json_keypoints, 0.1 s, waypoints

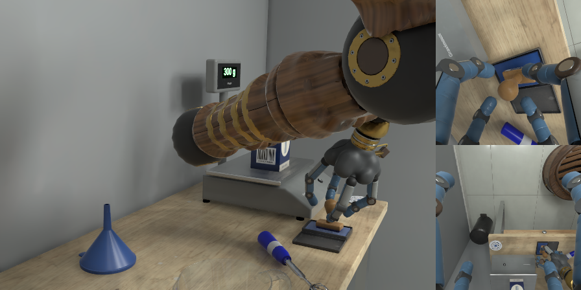R 523 -491 428, 0 0 -100, 0 100 0, 195, tips 0 -110 179, 109 0 179, 0 109 179, -109 0 179. L 652 -38 76, 39 14 -91, -37 -88 -29, 64, tips 0 42 179, 41 0 179, 0 -42 179, -42 0 179. Camera -282 546 422, 94 -29 -19, -29 -96 2
{"right": {"points": [523.6, -491.2, 548.2, 523.4, -599.0, 428.2, 523.4, -383.6, 428.2], "thumb": [0.0, -109.6, 178.9], "index": [109.4, -0.1, 179.0], "middle": [0.0, 109.4, 179.0], "ring": [-109.4, -0.1, 179.0]}, "left": {"points": [605.6, -54.7, 185.4, 636.6, -75.0, 63.9, 667.3, -1.1, 88.0], "thumb": [0.0, 41.5, 178.6], "index": [41.3, 0.0, 178.9], "middle": [-0.1, -41.7, 179.0], "ring": [-41.8, 0.2, 179.0]}}

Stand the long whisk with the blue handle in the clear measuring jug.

{"right": {"points": [523.6, -490.8, 548.3, 523.4, -598.6, 428.4, 523.5, -383.2, 428.2]}, "left": {"points": [592.9, -57.0, 241.1, 619.7, -87.3, 116.5, 658.8, 5.7, 146.8], "thumb": [0.0, 52.5, 178.6], "index": [52.3, 0.0, 178.9], "middle": [-0.1, -52.7, 179.0], "ring": [-52.8, 0.2, 179.0]}}
